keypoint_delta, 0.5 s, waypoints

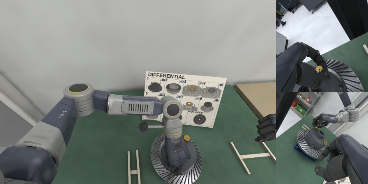R 465 475 190, -33 94 -3, -94 -33 -12, 5, tips 15 32 124, 16 61 125, 7 43 74, -10 41 66, -21 39 60. L 122 554 134, 0 100 -1, -26 1 97, 4, tips 20 -44 120, 22 -55 121, 8 -70 126, -10 -40 59, -21 -39 53. Base. Camera 704, 0 74 67, 100 0 0

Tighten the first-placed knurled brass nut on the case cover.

R501501502500500500500500500t500500500i499500500m500500500r500500500l500500500 L501499503501499500498500508t499488494i500503500m498519494r500498499l500498499 B500500500
